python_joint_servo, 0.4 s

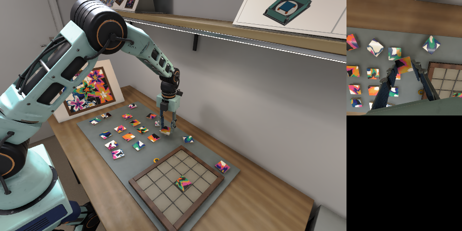R joints 13 42 23 90 -19 51 -5, 580 26 79, 1 1 -100, 36 -93 0, 48. Torso joints 330. Base. Camera 127 -456 598, 59 58 -56, 73 -69 6
arm.servo_j([0.235, 0.741, 0.405, 1.566, -0.340, 0.898, -0.083])
arm.gripper.move(0.048)
torso.move(0.330)
base.move(0.000, 0.000, 0.000)

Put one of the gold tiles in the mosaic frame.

arm.servo_j([0.425, 0.716, 0.348, 1.596, -0.289, 0.879, -0.165])
arm.gripper.move(0.040)
